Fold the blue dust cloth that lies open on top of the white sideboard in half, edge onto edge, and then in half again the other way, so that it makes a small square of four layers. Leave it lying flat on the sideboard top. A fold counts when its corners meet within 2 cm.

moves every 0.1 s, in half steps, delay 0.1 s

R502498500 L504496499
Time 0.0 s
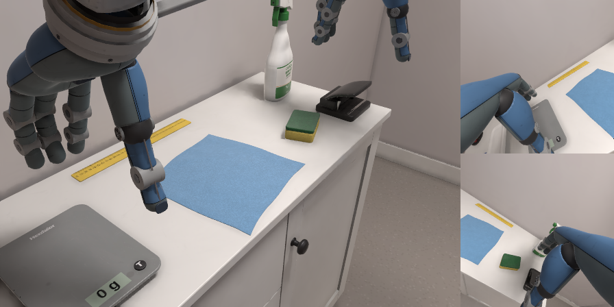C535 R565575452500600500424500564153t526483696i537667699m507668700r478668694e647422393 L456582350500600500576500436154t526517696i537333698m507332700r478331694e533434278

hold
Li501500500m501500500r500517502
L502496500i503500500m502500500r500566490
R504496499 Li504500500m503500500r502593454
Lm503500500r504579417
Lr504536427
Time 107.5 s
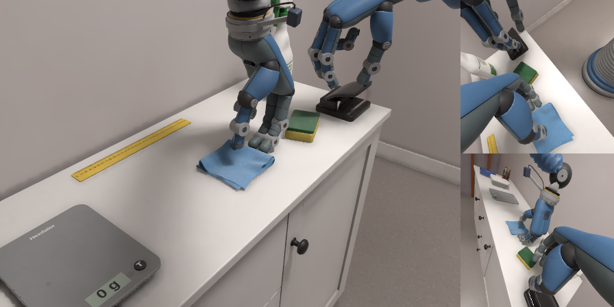C535 R562594453500600500400500501043t526540698i542610699m511609700r482565607e671451444 L506616422467587463443450435058t527467698i541385700m511382700r481436606e526513328

L515502504
L517498508502500498500i502488501
L517494510504500497500
L515488508507500495500m501500500
L513480506511500492500m500502500
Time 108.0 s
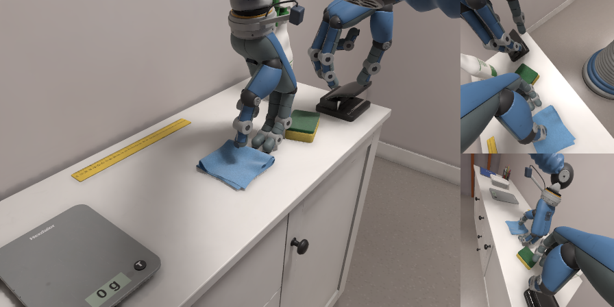C535 R562594454500600500400500501043t526540698i542610699m511609700r482565607e671451443 L508616423468587463442451434060t527467698i542381700m511381700r481436606e527514329

L506476501511496490500i500495501
L502474498511490490500i500501500
L499470496513480490500i499508499
L497466494515472490500i499509499
L495466495517466490500
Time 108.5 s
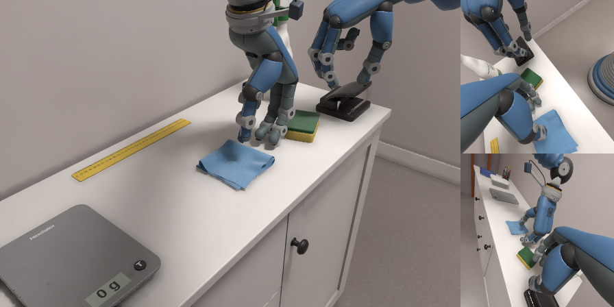C535 R562594453500600500400500501043t526540698i542610699m511609700r482565607e671450443 L510612425474591468443459429062t527467698i543377700m511383700r481436606e522511324

L493468493517460490500i499503500e457492449
L495474493517456492500e459490453
L495478493517454494500
L495482491516454496500
L494486489516454496500
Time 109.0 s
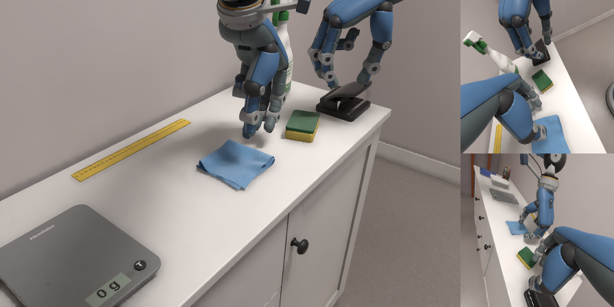C535 R562594453500600500400500501043t526540698i542610699m511609700r482565607e671451443 L510607425487595473463470412058t527467698i542383700m511383700r481436606e513505313

L494486489516454496500
L494488487516454496500
L494490487516454496500
L492492485516454496500e493464477
L492492485514454498500e502458484
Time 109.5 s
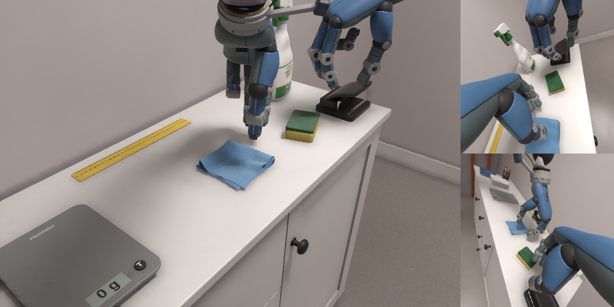C535 R562594453500600500400500501043t526540698i542610699m511609700r482565607e672451443 L509606424497598481494481402058t527467698i541383700m511383700r481436606e508494304

L492494485514454498500
L496494486512454500500
L496496488510452501500
L496496488506452503500
L496498488507452505500e561440548
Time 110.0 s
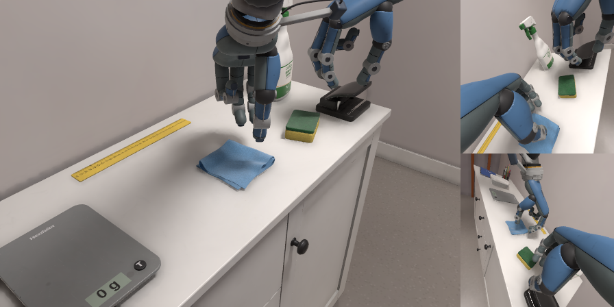C535 R562594453500600500400500501043t526540698i542610699m511609700r482565607e672451443 L508605422503600491526490404058t527467698i541383700m511383700r481436606e511480301

L496500488505454505500
L496500486505456505500
L494500489505458505500
L494500489505462505500
L497502490503466506500e542492541
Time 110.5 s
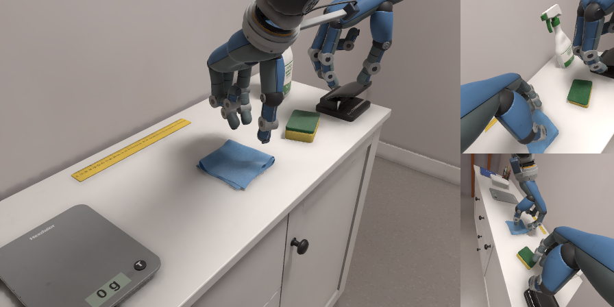C535 R562594453500600500400500501043t526540698i542610699m511609700r482565607e671451443 L507606421503600496555495417058t527467698i541383700m511383700r481436606e523467309

L499502492503470504500e537496537
L499502492503474504500
L499502492502478502500
L499500492502484502500
L499500492500488502500
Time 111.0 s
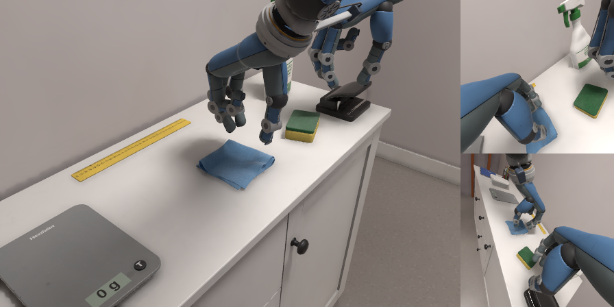C535 R562594453500600500400500501043t526540698i542610699m511609700r482565607e671450443 L506607420501600499571499430058t527467698i541383700m511383700r481436606e530464314

L501498494500492502500
L501498496
hold
hold
hold
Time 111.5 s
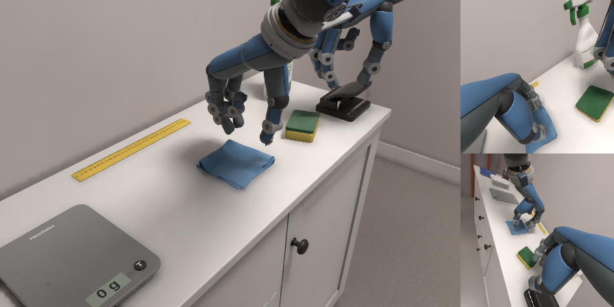C535 R562594453500600500400500501043t526540698i542610699m511609700r482565607e671450443 L506607420500600500575500434058t527467698i541383700m511383700r481436606e532464316

L497510496
L494524497
L494542497
L494554497
L497558496
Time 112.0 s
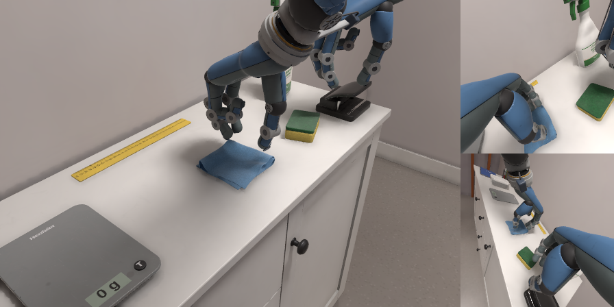C535 R562594453500600500400500501043t526540698i542610699m511609700r482565607e671450443 L505611420500600499575499434058t527467698i541383700m511383700r481436606e531466317

L499552496
L501538496
L501526496
L501514496
L501508496m500501500
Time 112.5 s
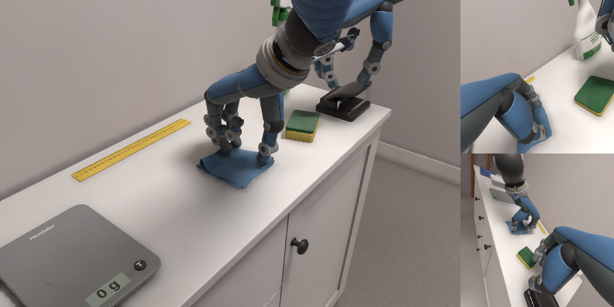C535 R562594453500600500400500501043t526540698i542610699m511609700r482565607e671450443 L504620420500600500575500434058t526467698i541383700m511383700r481436606e530473320

L501500496
L501488496
L501472496m500500499
L499458494500500500500e497488490
L494450487497500496500
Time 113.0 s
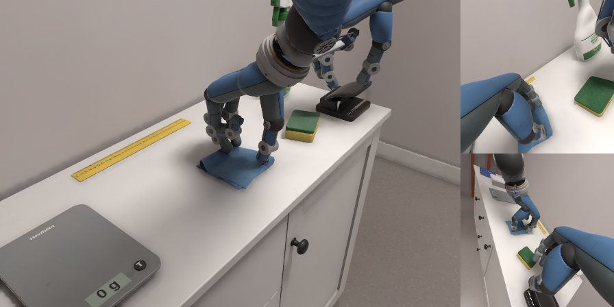C535 R562595454500600500400500501043t526540698i542610699m511609700r482565607e671451443 L504618420500600500575500434058t526467698i541383700m511384699r481436606e530472320

L485454476495500493500
L472462459493500491500
L463472448490500489500
L456484441490500489500
L454496440490500489500e447520453
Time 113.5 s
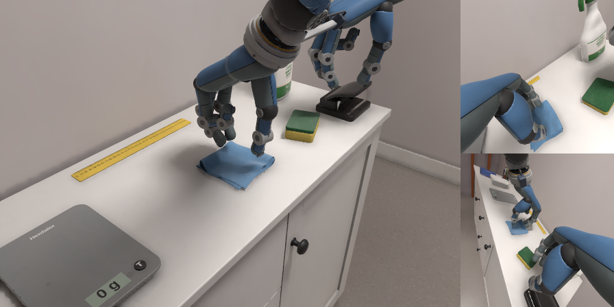C535 R562594453500600500400500501043t526540698i542610699m511609700r482565607e671450443 L501611415504600496575494434058t526467698i541383700m511383699r481436606e528466313

L460508445493500491500e448530460
L468518454493500493500
L478524471495500495500
L488528485
L493530495
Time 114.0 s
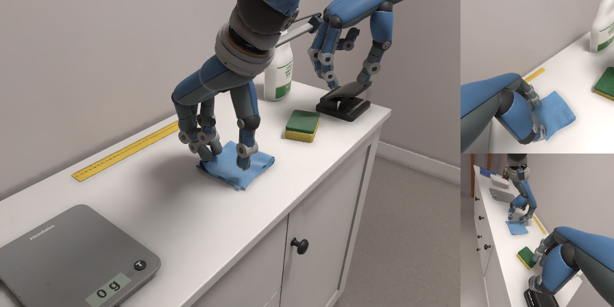C535 R562594453500600500400500501043t526540698i542610699m511609700r482565607e671451444 L493613405511599491574486435058t526467698i541383700m511383699r481436606e520468305

L496528501
L496524501
L498518500
hold
L499506496m500500501
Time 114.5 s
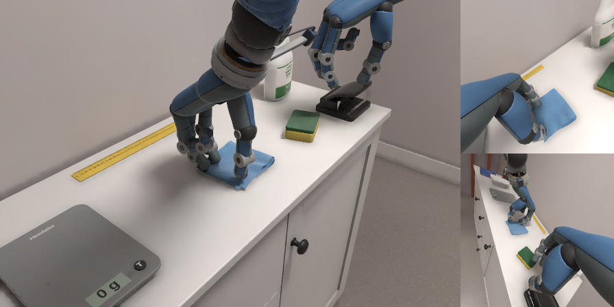C535 R562594453500600500400500501043t526540698i542610699m511609700r482565607e671451444 L493618405511599490574485435057t526467698i541385700m511384699r481436606e519472307

Lm500499501
Li501498500
Li501497500
hold
Li500496501m500497502
hold
L501502494i500496501
L501490494500500500500i501496501m500496501
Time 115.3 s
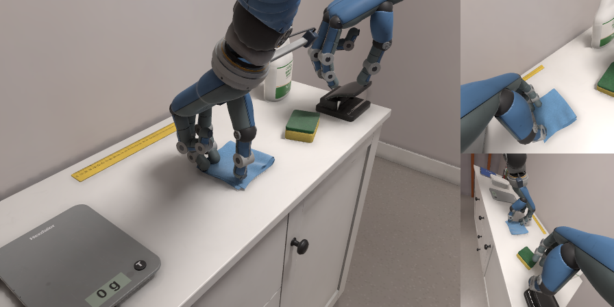C535 R562594453500600500400500501043t526540698i542610699m511609700r482565607e671451444 L492619406510599491574486435056t526467698i542385700m511385700r481436606e519472308

L503474494500500502500
L503446492503500504500e500478484
L507420489505500505500i500500499e505460473
L509400479507500507500i499502499m500501499
L514394468507500507500m500502499
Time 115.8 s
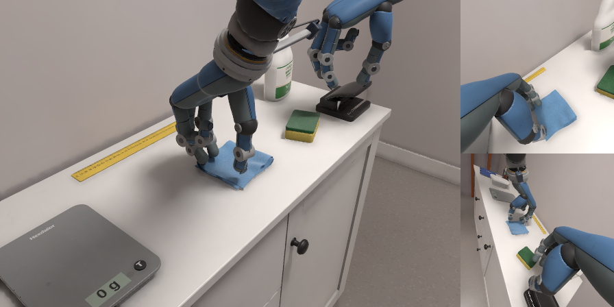C535 R562595454500600500400500501043t526540698i542610699m511609700r482565607e671451444 L492613405508599492575489434060t526467698i542381700m511381700r481436606e521467305

L518394451507500507500
L522396437505500507500i500501500e516424435
L523408426505500505500e513430430
L524422422503500506500e509440430
L521442431
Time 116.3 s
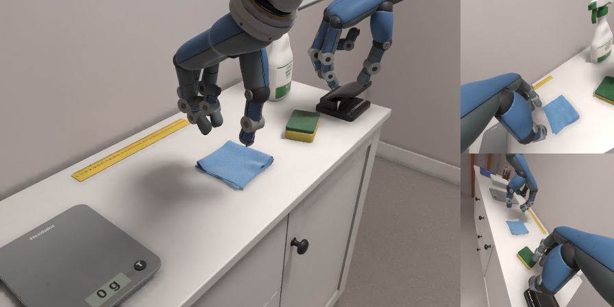C535 R562594453500600500400500501043t526540698i542610699m511609700r482565607e671451444 L495592397502600499575498434058t526467698i542383700m511383700r481436606e526449293

L517458443500500502500
L511476464
L505490479
hold
hold
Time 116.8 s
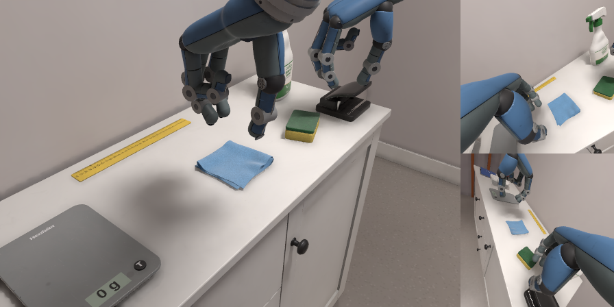C535 R562594453500600500400500501043t526540698i542610699m511609700r482565607e671451444 L498584388499600501575501434058t526467698i542383699m511383700r481436606e527441283

hold
hold
hold
hold
hold
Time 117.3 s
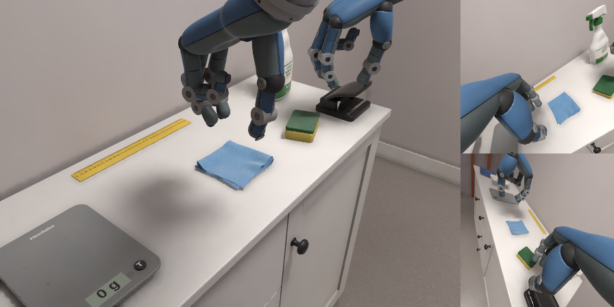C535 R562594453500600500400500501043t526540698i542610699m511609700r482565607e671451444 L498584387500600500575500434058t526467698i542383699m511383700r481436606e527441283

hold
hold
hold
hold
hold
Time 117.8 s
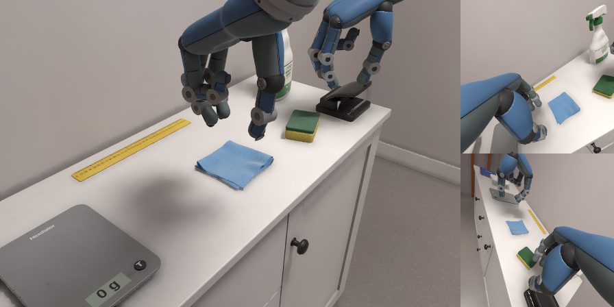C535 R562594453500600500400500501043t526540698i542610699m511609700r482565607e671451444 L498584387500600500575500434058t526467698i542383699m511383700r481436606e527441283

done
